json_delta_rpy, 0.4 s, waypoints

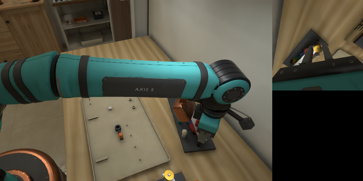R 925 -92 884, 0 0 -100, -63 -78 0, 31. Camera 673 -363 1381, 10 72 -69, 98 -18 -4

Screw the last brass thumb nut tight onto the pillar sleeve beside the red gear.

{"arm": {"position": {"x": 0.4, "y": 0.3, "z": 0.1}, "rotation": {"roll": -0.3, "pitch": 0.3, "yaw": 1.3}, "grip": 0.00}}
